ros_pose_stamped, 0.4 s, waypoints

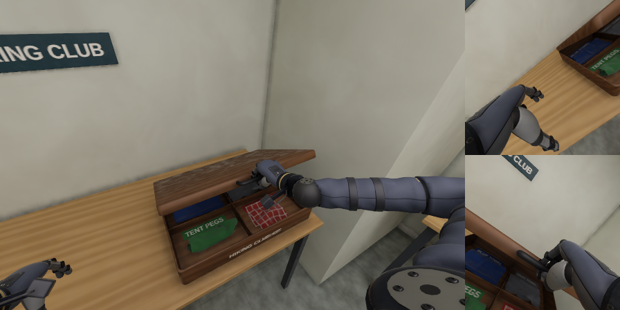R 531 -348 366, 54 0 -84, 84 -1 54, 0, tips 15 41 122, 22 50 125, 3 46 121, -10 43 56, -22 42 51. L 462 225 321, -1 -5 -100, -100 8 0, 90, tips 15 6 124, 24 -99 125, 6 -99 125, -10 -40 66, -21 -39 60. Base. Head -28 35. Camera 134 -42 821, 72 -38 -58, -47 -88 0
right_pose: {position: {x: 0.5312, y: -0.3482, z: 0.3660}, orientation: {x: 0.680, y: 0.676, z: 0.202, w: 0.199}}
right_gripper: {position: 0.0000}
right_thumb: {thumb_x: 0.0146, thumb_y: 0.0414, thumb_z: 0.1223}
right_index: {index_x: 0.0217, index_y: 0.0504, index_z: 0.1251}
right_middle: {middle_x: 0.0030, middle_y: 0.0458, middle_z: 0.1212}
right_ring: {ring_x: -0.0102, ring_y: 0.0430, ring_z: 0.0559}
right_little: {little_x: -0.0219, little_y: 0.0418, little_z: 0.0506}
left_pose: {position: {x: 0.4625, y: 0.2251, z: 0.3215}, orientation: {x: 0.680, y: -0.733, z: 0.016, w: 0.019}}
left_gripper: {position: 0.0900}
left_thumb: {thumb_x: 0.0148, thumb_y: 0.0059, thumb_z: 0.1245}
left_index: {index_x: 0.0237, index_y: -0.0993, index_z: 0.1252}
left_middle: {middle_x: 0.0063, middle_y: -0.0990, middle_z: 0.1253}
left_ring: {ring_x: -0.0100, ring_y: -0.0403, ring_z: 0.0662}
left_little: {little_x: -0.0212, little_y: -0.0392, little_z: 0.0596}
base: {forward: 0.0000, left: 0.0000, turn_left: 0.000}
head: {pan: -0.490, tilt: 0.612}

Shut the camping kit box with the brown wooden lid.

right_pose: {position: {x: 0.4970, y: -0.3485, z: 0.3198}, orientation: {x: 0.676, y: 0.673, z: 0.212, w: 0.213}}
right_thumb: {thumb_x: 0.0196, thumb_y: 0.0694, thumb_z: 0.1083}
right_index: {index_x: 0.0187, index_y: 0.0324, index_z: 0.1171}
right_middle: {middle_x: 0.0050, middle_y: 0.0378, middle_z: 0.1172}
right_ring: {ring_x: -0.0106, ring_y: 0.0425, ring_z: 0.0555}
right_little: {little_x: -0.0215, little_y: 0.0418, little_z: 0.0505}
left_pose: {position: {x: 0.4585, y: 0.2255, z: 0.3233}, orientation: {x: 0.680, y: -0.733, z: 0.017, w: 0.018}}
left_gripper: {position: 0.0899}
left_middle: {middle_x: 0.0063, middle_y: -0.0992, middle_z: 0.1253}
left_ring: {ring_x: -0.0100, ring_y: -0.0405, ring_z: 0.0654}
left_little: {little_x: -0.0210, little_y: -0.0391, little_z: 0.0597}
base: {forward: -0.0002, left: 0.0000, turn_left: 0.000}
